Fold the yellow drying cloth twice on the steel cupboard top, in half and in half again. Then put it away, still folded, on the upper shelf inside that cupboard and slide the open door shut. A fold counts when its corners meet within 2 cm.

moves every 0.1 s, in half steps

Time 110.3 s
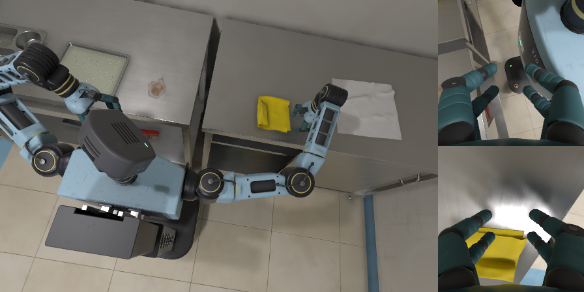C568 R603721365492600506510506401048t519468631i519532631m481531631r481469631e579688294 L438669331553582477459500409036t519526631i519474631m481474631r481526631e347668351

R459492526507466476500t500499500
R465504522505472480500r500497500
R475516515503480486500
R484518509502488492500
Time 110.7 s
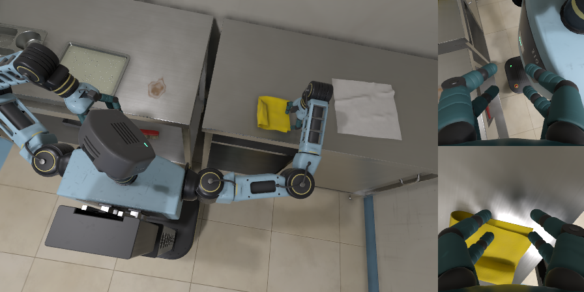C568 R598722368502600507526507404051t519466631i519534631m481534631r481466631e579688293 L438669331553582477459500409036t519526631i519474631m481474631r481526631e347668351

hold
hold
hold
hold
R496504500500498500500
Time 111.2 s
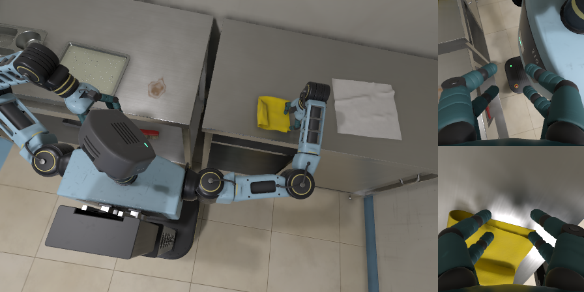C568 R598723369503600508527507404051t519466631i519534631m481534631r481466631e579688293 L438669331553582477459500409036t519526631i519474631m481474631r481526631e347668351

R496508502
R496512502
R498512502
R498510500
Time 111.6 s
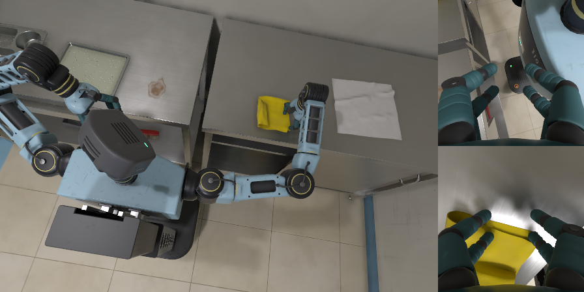C568 R598725369503600508528507404051t519466631i519534631m481534631r481466631e579689293 L438669331553582477459500409036t519526631i519474631m481474631r481526631e347668351

hold
hold
hold
R498504498498500498500
R498504498496500498500
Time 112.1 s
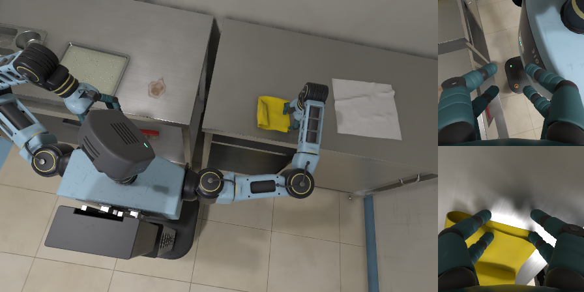C568 R598725369503600507528506404051t519466631i519534631m481534631r481466631e579689293 L438669331553582477459500409036t519526631i519474631m481474631r481526631e347668351

R498504500496500498500
Rm500501501
hold
hold
